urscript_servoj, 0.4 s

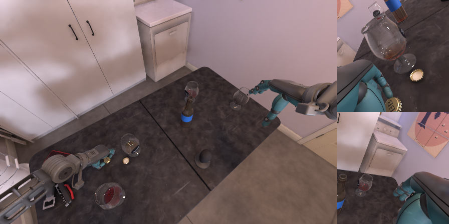R joints -4 70 36 141 67 -94 51, 405 -366 373, 14 8 -99, 96 -25 11, 96, tips 15 -12 123, 21 106 124, 4 106 125, -13 107 122. L joints 55 63 -82 107 75 -33 -13, 492 213 35, 4 -2 -100, -60 80 -4, 15, tips 18 -24 108, 17 -65 109, 6 -43 66, -10 -41 58. Torso joints 480. Base. Camera 229 -19 723, 55 -15 -82, -27 -96 0
servoj([-0.0784, 1.2141, 0.6216, 2.4591, 1.1623, -1.6473, 0.8928]) # right
rq_move(0) # right
set_thumb([0.015, -0.012, 0.123]) # right
set_index([0.021, 0.106, 0.124]) # right
set_middle([0.004, 0.106, 0.125]) # right
set_ring([-0.013, 0.107, 0.122]) # right
servoj([0.9535, 1.1083, -1.4361, 1.8591, 1.3068, -0.5757, -0.2266]) # left
rq_move(214) # left
set_thumb([0.018, -0.024, 0.108]) # left
set_index([0.017, -0.065, 0.109]) # left
set_middle([0.006, -0.043, 0.066]) # left
set_ring([-0.010, -0.041, 0.058]) # left
set_torso([0.480])
set_base([0.000, 0.000, 0.0000])

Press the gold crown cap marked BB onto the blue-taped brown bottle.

servoj([1.0136, 1.2149, -1.3378, 2.0303, 1.3372, -0.6074, -0.1572]) # left
rq_move(253) # left
set_thumb([0.016, -0.030, 0.104]) # left
set_index([0.020, -0.052, 0.103]) # left
set_middle([0.006, -0.044, 0.063]) # left
set_ring([-0.010, -0.042, 0.056]) # left
set_base([0.000, 0.000, 0.0001])
